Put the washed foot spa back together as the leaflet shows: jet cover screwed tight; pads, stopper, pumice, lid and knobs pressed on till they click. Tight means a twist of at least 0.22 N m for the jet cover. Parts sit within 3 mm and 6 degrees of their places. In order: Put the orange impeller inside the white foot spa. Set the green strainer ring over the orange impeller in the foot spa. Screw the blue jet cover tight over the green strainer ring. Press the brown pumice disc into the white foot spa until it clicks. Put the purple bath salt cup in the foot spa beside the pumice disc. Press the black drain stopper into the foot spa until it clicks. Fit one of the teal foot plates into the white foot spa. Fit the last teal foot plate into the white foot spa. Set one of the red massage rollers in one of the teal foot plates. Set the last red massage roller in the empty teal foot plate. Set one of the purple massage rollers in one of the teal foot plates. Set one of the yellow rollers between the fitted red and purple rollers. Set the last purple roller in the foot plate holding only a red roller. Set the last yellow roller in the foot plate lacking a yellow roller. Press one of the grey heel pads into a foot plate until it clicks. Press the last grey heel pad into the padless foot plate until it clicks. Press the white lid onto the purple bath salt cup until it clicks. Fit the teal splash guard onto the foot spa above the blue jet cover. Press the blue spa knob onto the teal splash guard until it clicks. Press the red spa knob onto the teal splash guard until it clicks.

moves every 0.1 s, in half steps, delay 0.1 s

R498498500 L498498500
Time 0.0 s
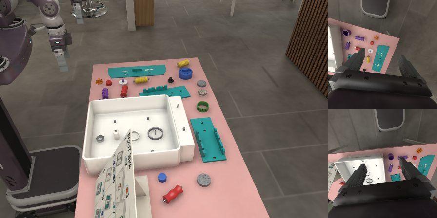C541 R401639479500600500477500597094e359528464 L398627561500600500477500597094e344527553

B500496499
B500487497
B500474495
B500462493
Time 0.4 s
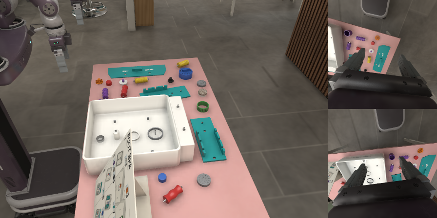C541 R401639474500600499478501598094e361528457 L399627557500600499478501598094e346527546

B500453491
B499445489
B499439488
B499439488
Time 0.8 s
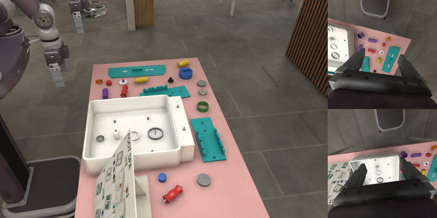C541 R406639447500600500481500598094e364528433 L407627529500600500481500598094e353527522

B499441489
B500444490
B500451491
B500462492
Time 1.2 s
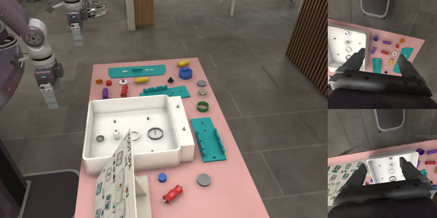C541 R409640419500600500484500599094e367528407 L413627501500600501484499599094e358527497

B500473494
B500486497
hold
hold
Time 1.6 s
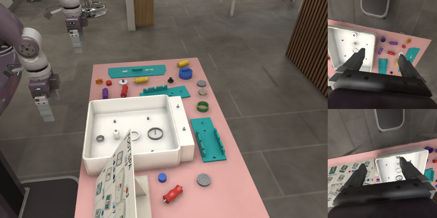C541 R410639411500600500485500599094e368528399 L414627493500600500485500599094e360527489

hold
hold
hold
hold
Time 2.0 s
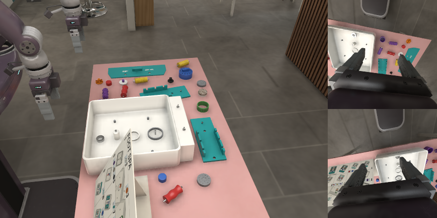C541 R410639411500600500486500599094e368528400 L414627494500600500485500599094e360527489

hold
hold
R500498498 L498502506500504500500
R506500490500500498500 L498506510500508500500
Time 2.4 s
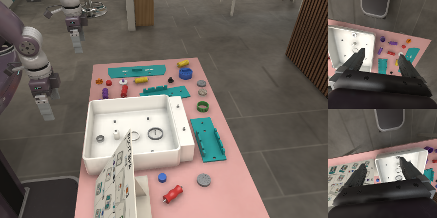C541 R410639411500600500486500599094e368528399 L414627494500600500486500599094e360527489

R513500478500498496500 L498512520500514500500
R519500470500498494500 L497520530500520500500
R525502463502498494500 L495528540500526500500
R531504457502498492500 L491532546500530500500
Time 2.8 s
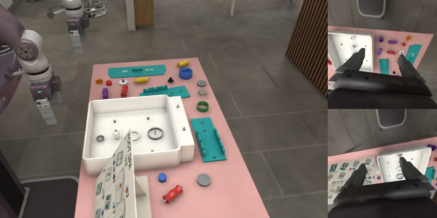C541 R415640405503600501484499599094e370528397 L414632501500600500502501600094e363529492

R533504453500498490500 L491532546502532498500
R535502449500498490500 L493534546502532498500
R537500445500498490500 L491534546502532500500
R539500445500498488500 L493532546502532500500
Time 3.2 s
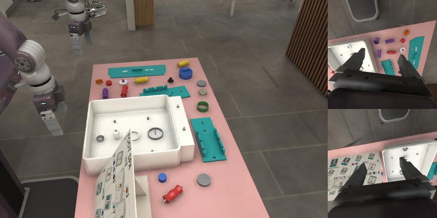C541 R423641394510599503482499598094e373530393 L413640511500600500526500597094e368531497

R537500445500496488500 L495532546502532500500
R535498445498496488500 L495532544500532500500
R535498443498498490500 L493532546500532498500
R535502445500498490500 L493532548502532498500
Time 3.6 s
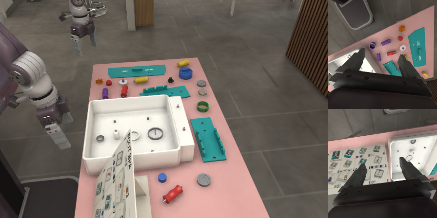C541 R431641382517598504480499598094e377532388 L412647521500600499549501587094e372536504

R535504449500498490500 L491532546502532500500
R539506449500498488500 L493532546502532500500
R541506449500498488500 L493532546502532500500
R539508449500498488500 L493532546502532498500
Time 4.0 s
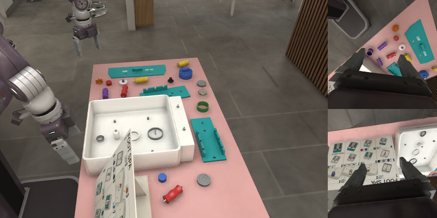C541 R440643371525597506478499598094e382535382 L411655531500600499569501572094e376541512

R539514451500500488500 L491532546502532498500
R541520455502500488500 L493532546502532500500
R543524455502500488500 L493534546502532500500
R545526455500500488500 L491536544502532500500
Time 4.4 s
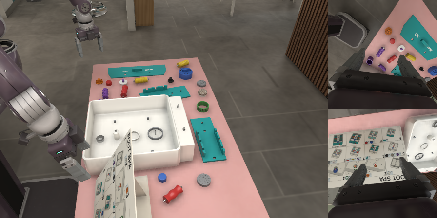C541 R448647361531595508477499597094e387540377 L410662540500600499583500555094e378545518

R541524459500500490500 L493534542502532500500
R537520463502500490500 L495534542500532498500
R531516469502502490500 L495530538500528498500
R523512475500502492500 L495524532502522500500
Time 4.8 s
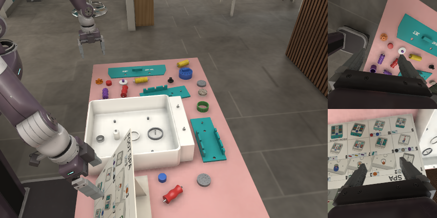C541 R457652353538592510477499597094e393548370 L409670550500600499594500533094e380553526

R514508482500500494500 L497514522502516500500
R508504490500500496500 L498506514502510498500
R502500496 L498502508
L498500502500500500500
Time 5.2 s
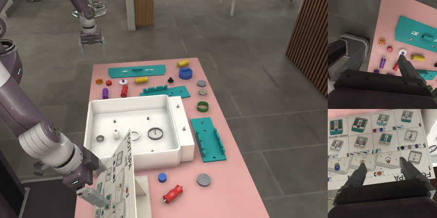C541 R461654349541591510477500597094e395552367 L408673554500600500597500523094e381556529

R498498500
hold
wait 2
L496498500
R496496500 L496496498
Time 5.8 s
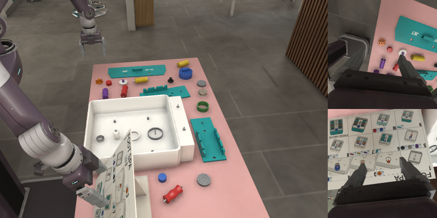C541 R461654349541591510478500597094e395552367 L408673554500600500597500523094e381557530

hold
L498498500
hold
hold
R496504496
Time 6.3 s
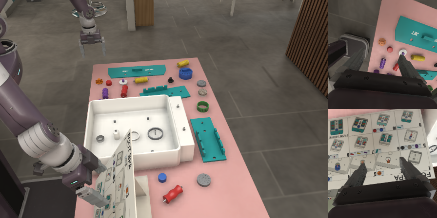C541 R460654349541591510478500597094e395552368 L408673554500600500597500523094e381556530

R494508490
R492516482500500498500
R491524472
R489532464
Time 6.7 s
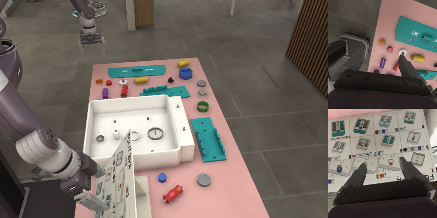C541 R459658346542590510477500597094e395555365 L408673554500600500597500523094e381556530

R489536460
R487538458
R485538456500500498500
R485536456
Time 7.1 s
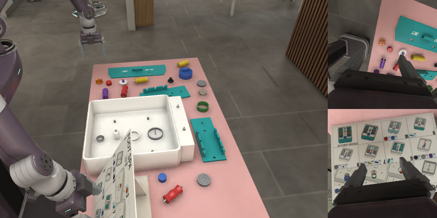C541 R457667336542590510477499597094e396562358 L408673554500600500597500523094e381556530

R485538458
R485540460
R485542462
R487534468498500498500
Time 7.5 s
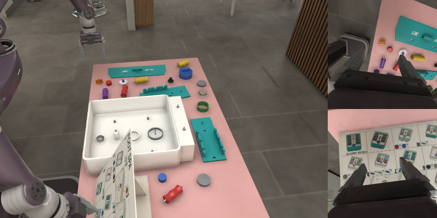C541 R454676327542590511477499597094e396571351 L408673554500600500597500523094e381556530

R489526474
R490516482
R494508490
R496502494
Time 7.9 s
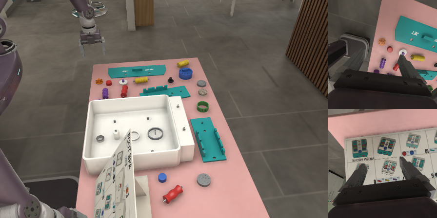C541 R452681322543590510477500597094e395576348 L408673554500600500597500523094e381556530

hold
hold
hold
R494490504 L498500502
R488480508500500502500 L498504502
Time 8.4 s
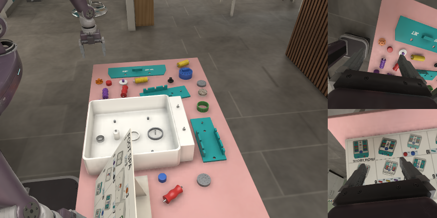C541 R452681322543590510477500597094e395575348 L408673554500600500597500523094e381557530

R478468513498502506500 L496506502
R467460521498502510500 L496510500500500500494
R457448525498500512500 L496514502
R453440529498500514500 L496518502500500500485
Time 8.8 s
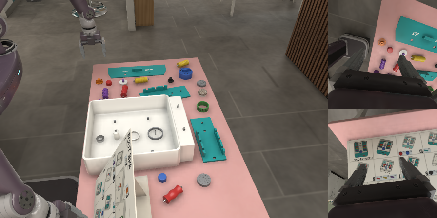C541 R447673326538592508478500598094e392564352 L408675554500600500597500523094e381558530

R453438531498500516500 L498522500
R453440533498500516500 L500526498500500500476
R457444541498500516500 L498528498
R461448549498502516500 L498530498502500498478
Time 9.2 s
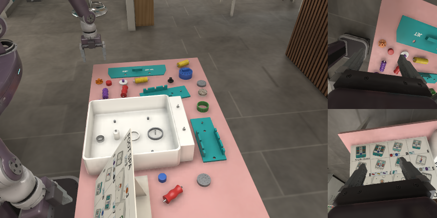C541 R437660333528596505479501598094e386550360 L408680554500600499597500523070e383563532

R469454557498502514500 L498532496
R472458565500502514500 L498534496500500500490
R470460565500502514500 L496534498
R468460567500504514500 L496534498500500498491
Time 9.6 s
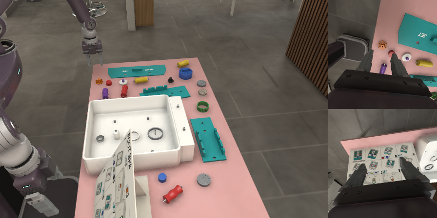C541 R430650346519598503480501598094e381540371 L408688554500600500597500523051e386569534

R468458567500504514500 L498530496
R470456567500502512500 L498526496502500500494
R472458567500502512500 L498522498
R474458565500504514500 L498520498
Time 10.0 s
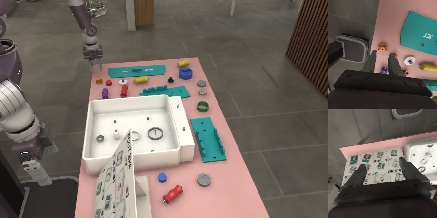C541 R424642359511599501483501598094e376534380 L408695553500600500597500523036e387573535

R477462557500504512500 L500514498
R479468549500502510500 L500510498
R485478536 L498506498
R489488522502500504500 L498504498
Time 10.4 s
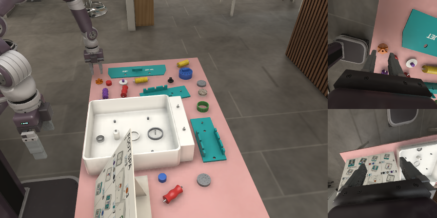C541 R419633373502600499485501599094e368529388 L408699553500600500597500523036e388577535

R494494510
L498498498
hold
hold
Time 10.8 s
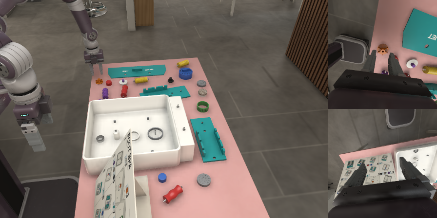C541 R418632375501600500485500599094e368529389 L408699553500600501597500523036e388577535

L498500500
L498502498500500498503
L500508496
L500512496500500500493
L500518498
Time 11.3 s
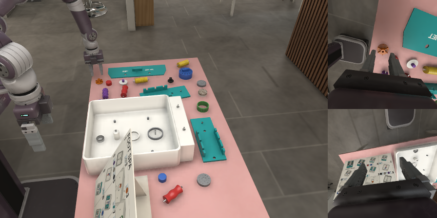C541 R418632375501600500485500599094e368529389 L408701552501600500597499523037e389579535

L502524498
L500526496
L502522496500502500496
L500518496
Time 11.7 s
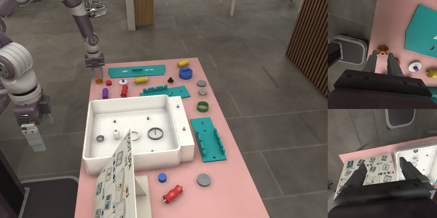C541 R418632375501600500485500599094e368529389 L408706552500600500597500523028e390584536

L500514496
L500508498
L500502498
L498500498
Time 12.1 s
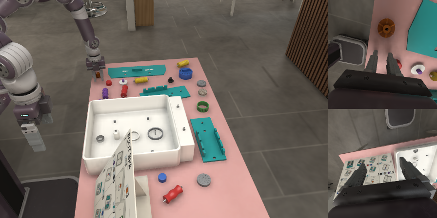C541 R418632375501600500485500599094e368529389 L409709552500600500598500522028e391586536

hold
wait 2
L500494500
L500490502
L498482506500498500500
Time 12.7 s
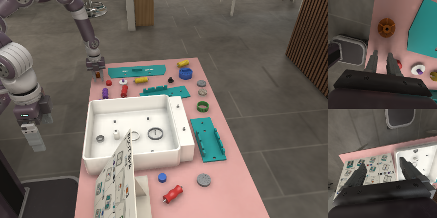C541 R418632375501600500485500599094e368529389 L409709552500600500598500522028e391586536

L494476510
L492476518
L489478526
L489484532
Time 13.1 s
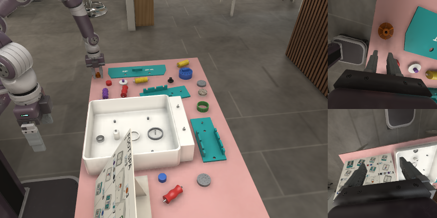C541 R418632375501600500485500599094e368529389 L408705555500600500597500523028e388582538

L489492536
L487498536
L487502534
L491504530
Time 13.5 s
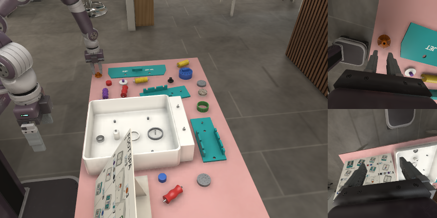C541 R418632375501600500485500599094e368529389 L405703563500600500597500523028e385583542

L491506522
L494506514500500498500
L496506506
L498504504
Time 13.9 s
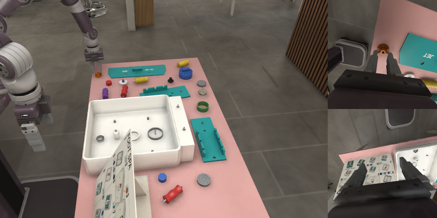C541 R418632375501600500485500599094e368529389 L404705567501600499597499523028e383586544

L498504500
hold
L498498498
hold
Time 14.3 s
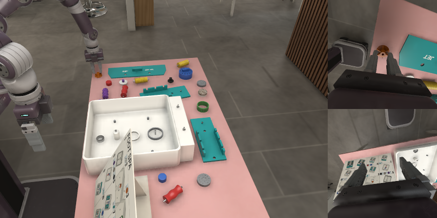C541 R418632375501600500485500599094e368529389 L404706568501600500597499523028e383586544

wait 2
L498500500
hold
L498502498
L500502498
L500502498
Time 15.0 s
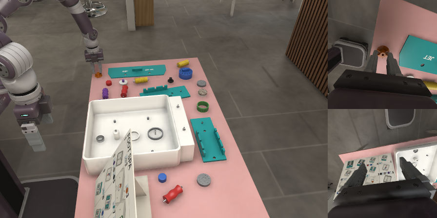C541 R418632375501600500485500599094e368529389 L404707568501600500597499523028e383587545

L498502500
L500502500
L500500498
L500500498
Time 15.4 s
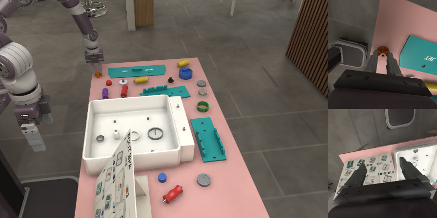C541 R418632375501600500485500599094e368529389 L404708568501600500597499523028e384588545

L500502498
hold
L498502496
L498502496
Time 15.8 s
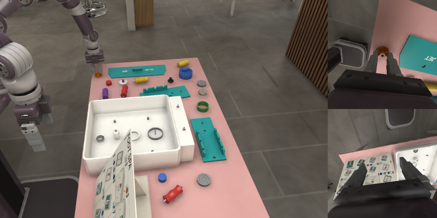C541 R418632375501600500485500599094e368529389 L404708568501600500597499523028e384588545

L500502498
hold
hold
hold
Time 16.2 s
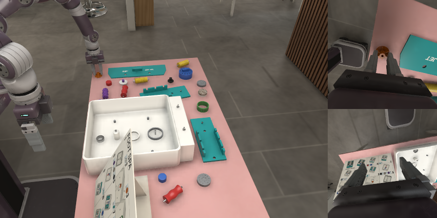C541 R418632375501600500485500599094e368529389 L404709568501600500597499523028e384589545

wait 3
L498500498
hold
L496500500
L496500500
hold
